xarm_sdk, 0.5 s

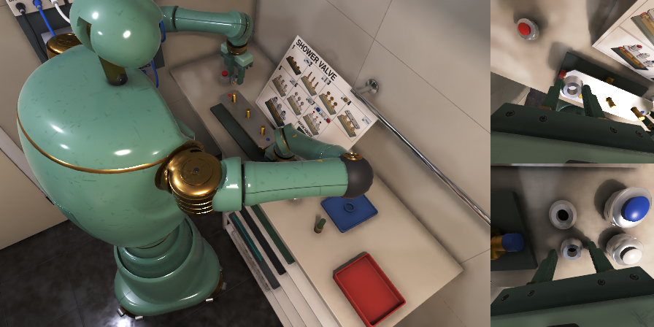R 408 -214 816, 0 0 -100, -1 -100 0, 58. L 528 127 950, 0 1 -100, 0 -100 -1, 39. Base. Camera -110 -510 1762, 42 36 -84, 71 -70 6
right.set_servo_cartesian([407.6, -214.1, 815.7, 179.9, 0.0, -0.3])
right.set_gripper_position(446)
left.set_servo_cartesian([527.7, 127.1, 950.1, -179.6, -0.3, 0.0])
left.set_gripper_position(299)
base.move(0.0, 0.0, 0.0)

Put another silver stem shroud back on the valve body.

right.set_servo_cartesian([407.7, -214.2, 815.7, 179.9, 0.0, -0.3])
left.set_servo_cartesian([494.2, 96.9, 939.9, -179.7, -0.1, 0.0])
left.set_gripper_position(1)
